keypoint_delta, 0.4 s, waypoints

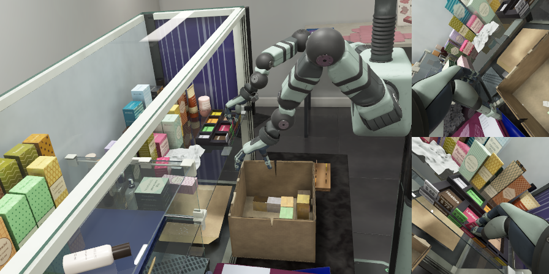R 27 746 1529, -11 99 -12, -97 -8 24, 0, tips 13 32 105, 17 43 106, 3 44 105, -11 38 102. L 76 725 1147, -1 100 0, 97 1 -24, 81, tips 13 10 103, 18 -89 104, 3 -89 105, -11 -90 102. Base. Camera 1093, -5 46 88, 99 11 0

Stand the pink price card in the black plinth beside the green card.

R496504485506503521506503522t502511496i500494498m500497498r500500500 L500500500 B500500500
